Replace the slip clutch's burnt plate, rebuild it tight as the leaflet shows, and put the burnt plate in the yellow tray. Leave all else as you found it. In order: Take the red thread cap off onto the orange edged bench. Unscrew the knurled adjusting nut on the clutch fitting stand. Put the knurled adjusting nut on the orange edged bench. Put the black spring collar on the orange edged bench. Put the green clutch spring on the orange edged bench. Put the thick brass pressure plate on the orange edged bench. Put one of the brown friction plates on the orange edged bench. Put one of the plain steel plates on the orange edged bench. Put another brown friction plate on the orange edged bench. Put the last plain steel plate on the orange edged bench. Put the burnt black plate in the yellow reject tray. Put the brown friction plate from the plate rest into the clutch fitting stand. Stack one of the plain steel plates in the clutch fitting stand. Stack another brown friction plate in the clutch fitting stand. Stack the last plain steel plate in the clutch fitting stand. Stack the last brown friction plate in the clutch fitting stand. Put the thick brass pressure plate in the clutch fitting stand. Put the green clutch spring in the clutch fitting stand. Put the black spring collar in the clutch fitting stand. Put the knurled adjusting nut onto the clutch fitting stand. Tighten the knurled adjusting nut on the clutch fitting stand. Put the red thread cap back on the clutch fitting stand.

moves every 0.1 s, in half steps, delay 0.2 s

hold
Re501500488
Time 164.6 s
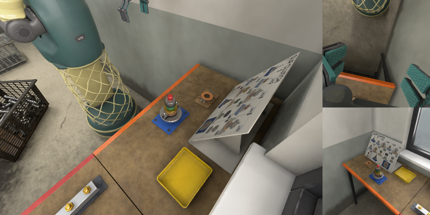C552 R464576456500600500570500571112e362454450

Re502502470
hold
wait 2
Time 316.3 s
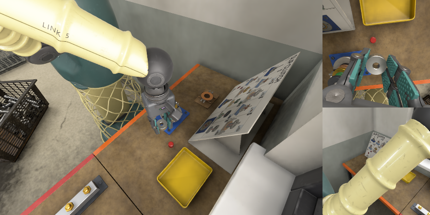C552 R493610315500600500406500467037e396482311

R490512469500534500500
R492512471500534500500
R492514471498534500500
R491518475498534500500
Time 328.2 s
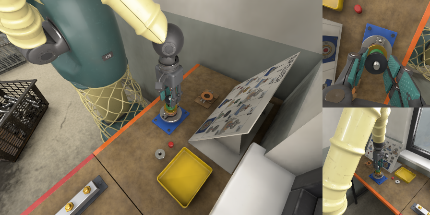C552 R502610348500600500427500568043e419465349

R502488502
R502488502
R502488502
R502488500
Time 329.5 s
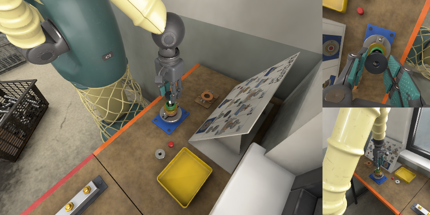C552 R503604347500600500427500568043e415464349

hold
R496498496
R493496488
R487494475
R482494465
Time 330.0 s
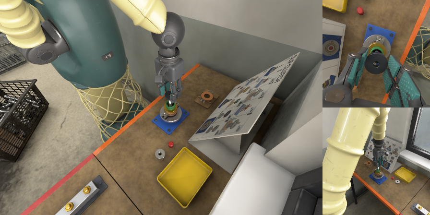C552 R503604347500600500427500568043e415463349

R475498452
R467504440
R464514436
R464522432
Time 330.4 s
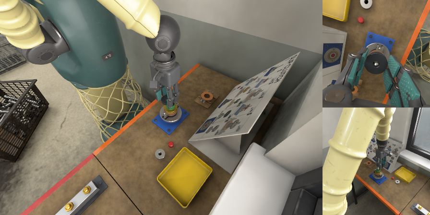C552 R498603338500600501427500568043e409464343

R468528430
R472534430
R474540430
R474542434498500500500
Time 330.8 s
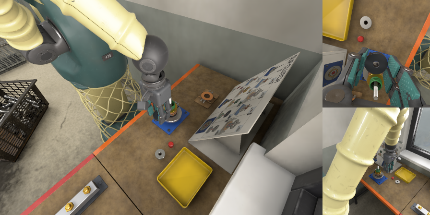C552 R491608325500600501427499568043e405466336

R472542438
R469544440
R470544436
R470546436
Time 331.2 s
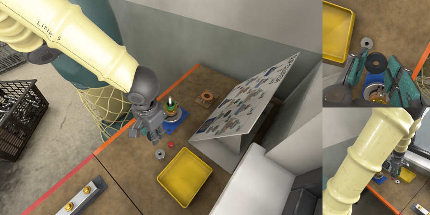C552 R484618308500600500427500568043e404473324

R475544444
R479546455
R486544471
R493546486
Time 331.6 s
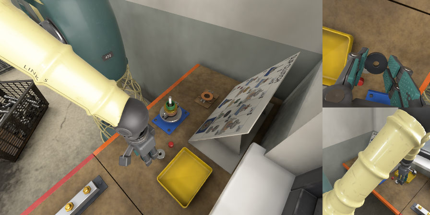C552 R478629295500600501427500568043e403480315

R500540498
R502536502
R502524502
R500514502
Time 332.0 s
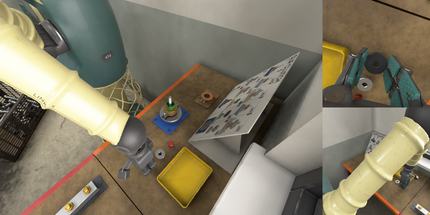C552 R476639292500600500427500568043e408485312

R500504502
hold
hold
hold
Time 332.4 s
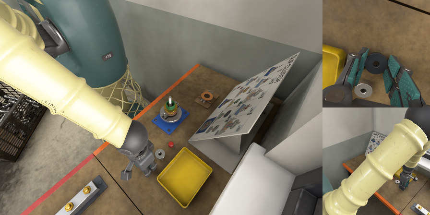C552 R476642292500600500427500568043e409486312

R500500500
hold
R500500500
R500502500
R500502502
hold
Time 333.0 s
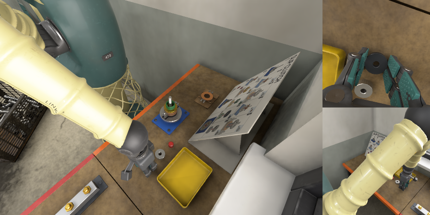C552 R476642292500600500427500568043e410486312

R500500502
R500502500
hold
R500498500
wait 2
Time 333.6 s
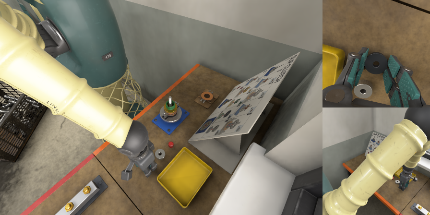C552 R476642292500600500427500568043e410486312

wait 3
R500500502500500500514
R500500502500500500513
hold
hold
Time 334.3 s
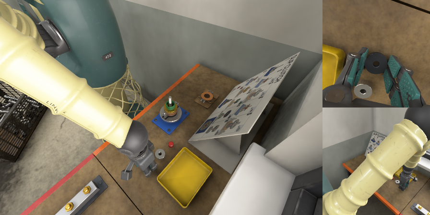C552 R476642292500600500427500568057e410486312

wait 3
R500498500
R500496498
R500496500
hold
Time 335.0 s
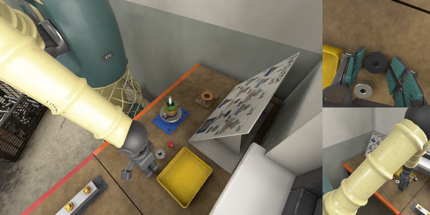C552 R476642292500600500427500568056e409486312

hold
R500490500
R500478500
R498464500
R496452502
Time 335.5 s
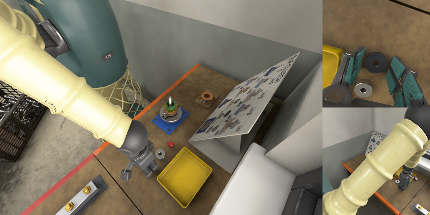C552 R476640292500600500427500568056e408485313

R500446504
R505448510
R514452529
R521454547
